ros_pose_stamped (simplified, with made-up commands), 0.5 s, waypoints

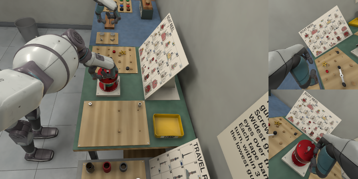R 591 -46 107, 1 -2 -100, 99 12 0, 8, tips 24 38 133, 26 78 135, 9 54 92. L 606 304 188, 0 -1 -100, -100 0 0, 13, tips 24 -35 134, 26 -81 135, 9 -54 93. Base. Camera 643 -603 728, 11 62 -78, 99 -7 8
right_pose: {position: {x: 0.5908, y: -0.0457, z: 0.1065}, orientation: {x: 0.662, y: 0.750, z: -0.007, w: 0.010}}
right_gripper: {position: 0.0078}
right_thumb: {thumb_x: 0.0241, thumb_y: 0.0378, thumb_z: 0.1330}
right_index: {index_x: 0.0262, index_y: 0.0782, index_z: 0.1347}
right_middle: {middle_x: 0.0088, middle_y: 0.0538, middle_z: 0.0919}
left_pose: {position: {x: 0.6059, y: 0.3039, z: 0.1883}, orientation: {x: 0.706, y: -0.709, z: 0.001, w: 0.003}}
left_gripper: {position: 0.0129}
left_thumb: {thumb_x: 0.0238, thumb_y: -0.0346, thumb_z: 0.1335}
left_index: {index_x: 0.0260, index_y: -0.0815, index_z: 0.1354}
left_middle: {middle_x: 0.0088, middle_y: -0.0543, middle_z: 0.0926}
base: {forward: 0.0000, left: 0.0000, turn_left: 0.000}

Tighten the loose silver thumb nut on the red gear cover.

right_pose: {position: {x: 0.5923, y: -0.0458, z: 0.1070}, orientation: {x: 0.474, y: 0.880, z: 0.000, w: 0.004}}
right_gripper: {position: 0.0077}
right_thumb: {thumb_x: 0.0241, thumb_y: 0.0380, thumb_z: 0.1329}
right_index: {index_x: 0.0261, index_y: 0.0785, index_z: 0.1353}
right_middle: {middle_x: 0.0088, middle_y: 0.0539, middle_z: 0.0920}
left_pose: {position: {x: 0.6064, y: 0.3042, z: 0.1882}, orientation: {x: 0.706, y: -0.708, z: 0.001, w: 0.003}}
left_gripper: {position: 0.0133}
left_thumb: {thumb_x: 0.0236, thumb_y: -0.0339, thumb_z: 0.1334}
left_index: {index_x: 0.0255, index_y: -0.0820, index_z: 0.1352}
left_middle: {middle_x: 0.0088, middle_y: -0.0543, middle_z: 0.0918}
